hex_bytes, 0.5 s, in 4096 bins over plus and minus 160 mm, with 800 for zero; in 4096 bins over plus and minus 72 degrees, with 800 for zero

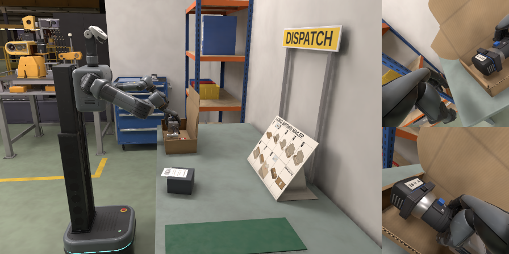R -124 577 1776, -1 100 -1, 98 1 17, 42, tips 17 20 123, 27 79 124, 6 79 125, -16 87 121. L -221 509 2026, 1 100 0, -98 1 -18, 52, tips 17 -12 124, 27 -81 124, 6 -81 125, -16 -81 121. Base. Camera 1522, 0 31 95, 100 -1 0

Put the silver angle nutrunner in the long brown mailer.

7FE7FEAA0800800800B63800800800800800800800800800800800800800800800800800800751800800800800800800800800800800800800800800800
